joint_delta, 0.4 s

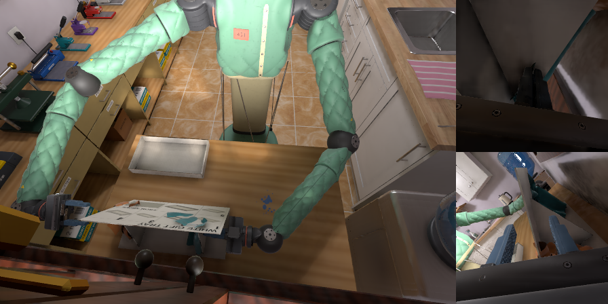R joints 72 54 -86 51 -2 93 -76, 891 -512 195, 0 100 0, 87 0 -50, 50. L joints 50 20 -55 73 133 -51 -84, 894 -107 123, 0 -100 -5, 100 0 0, 2. Torso joints 722. Base. Camera 1025 19 868, -52 -10 -85, -11 99 -5

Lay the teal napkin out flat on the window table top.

R504509488564507445497500 L500500500500500500500504
